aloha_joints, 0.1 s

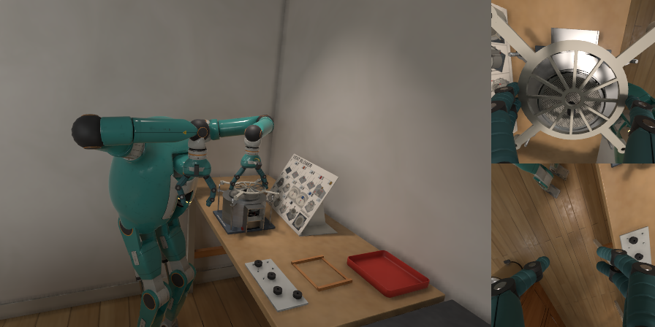R joints 104 86 -76 123 108 -89 26, 380 -257 227, 1 0 -100, 84 55 1, 66, tips 0 -42 145, 12 41 146, -12 41 146. L joints 103 56 -75 115 -79 87 -50, 400 99 183, 0 -1 -100, -64 -76 0, 126, tips 0 81 142, 12 -79 144, -12 -79 143. Torso joints 468. Base. Camera 938 -1030 615, -43 87 -25, 88 46 8
[1.795, 0.984, -1.303, 2.001, -1.384, 1.523, -0.867, 1.00, 0.000, 0.081, 0.142, 0.012, -0.079, 0.144, -0.012, -0.079, 0.143, 1.814, 1.500, -1.321, 2.140, 1.889, -1.547, 0.460, 0.52, 0.000, -0.042, 0.145, 0.012, 0.041, 0.146, -0.012, 0.041, 0.146, 0.468, 0.000, 0.000, 0.000]

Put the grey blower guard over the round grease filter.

[1.794, 0.990, -1.301, 2.009, -1.383, 1.522, -0.865, 1.00, 0.000, 0.073, 0.146, 0.012, -0.072, 0.147, -0.012, -0.074, 0.146, 1.813, 1.499, -1.321, 2.140, 1.888, -1.547, 0.460, 0.52, 0.000, -0.042, 0.145, 0.012, 0.041, 0.146, -0.012, 0.041, 0.146, 0.468, 0.000, 0.000, 0.000]
